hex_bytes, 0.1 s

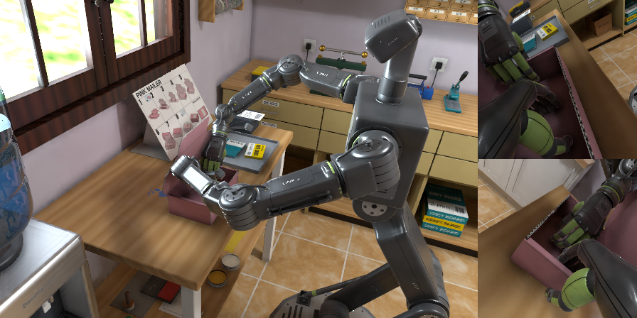R -41 784 1186, -2 100 -3, -27 -4 -96, 28, tips 15 25 124, 21 68 125, 4 68 125, -13 69 122, -27 70 109. L -54 805 1052, 17 98 -1, -25 3 -97, 50, tips 15 -14 124, 21 -79 126, 4 -79 125, -13 -80 122, -27 -82 109. Base. Camera 1644, 3 52 86, 100 -5 0

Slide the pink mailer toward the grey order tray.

8438017648107E1885B61800800800800800800800800800800800800800800800800800800800800800793800800800800800800800800800800800800800800800800800800
